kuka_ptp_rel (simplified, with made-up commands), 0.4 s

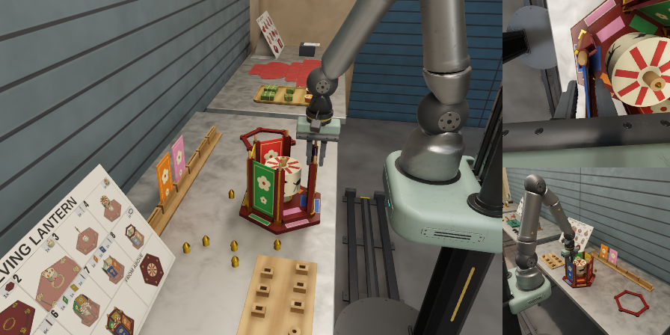R joints -5 9 -1 143 0 28 -88, 338 25 988, 0 0 -100, 100 3 0, 22. Torso joints 595. Base. Camera 323 952 1514, 18 -84 -52, -98 -20 0

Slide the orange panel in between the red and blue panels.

PTP_REL {A1 0.13, A2 -1.14, A3 -0.05, A4 -0.31, A5 -0.03, A6 1.42, A7 -0.14}
GRIP(22.1)
